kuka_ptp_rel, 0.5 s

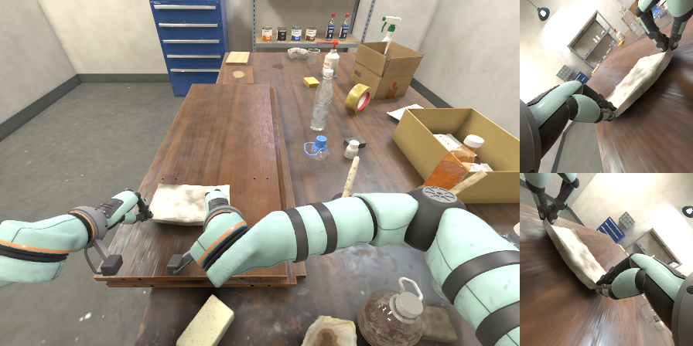R joints 89 25 -74 112 56 -113 126, 509 83 81, 34 7 -94, 91 21 34, 0, tips 13 34 105, 19 43 106, 3 42 105. L joints 57 89 -55 138 39 -60 95, 509 237 83, 34 -7 -94, -92 20 -34, 0, tips 12 -39 104, 20 -44 106, 5 -39 105. Torso joints 148. Camera 219 0 482, 73 -2 -69, -2 -100 1

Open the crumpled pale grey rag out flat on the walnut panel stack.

R: GRIP(31.2)
R: SET_thumb({thumb_x -1.3, thumb_y -24.2, thumb_z 3.4})
R: SET_index({index_x 0.5, index_y 20.8, index_z 1.5})
R: SET_middle({middle_x -0.1, middle_y 15.7, middle_z 0.5})
L: GRIP(32.1)
L: SET_thumb({thumb_x -0.8, thumb_y 25.2, thumb_z 2.8})
L: SET_index({index_x -0.1, index_y -21.3, index_z 1.6})
L: SET_middle({middle_x -0.2, middle_y -18.4, middle_z 1.5})
